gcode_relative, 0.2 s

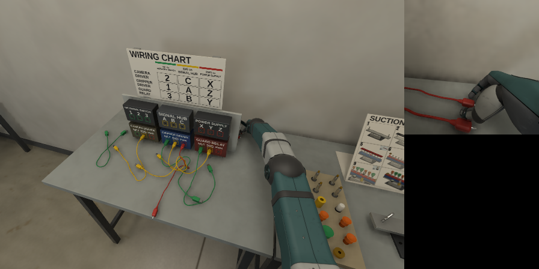R 863 233 15, 19 49 -85, 94 -35 0, 16, tips 16 25 124, 15 69 125, 7 44 74. Base. Head 17 41. Camera 20 198 708, 72 22 -66, 30 -95 0

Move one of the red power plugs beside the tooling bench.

G91 G1 X0.3 Y0.6 Z-0.2 A0.0 B0.0 C0.0 S15.6
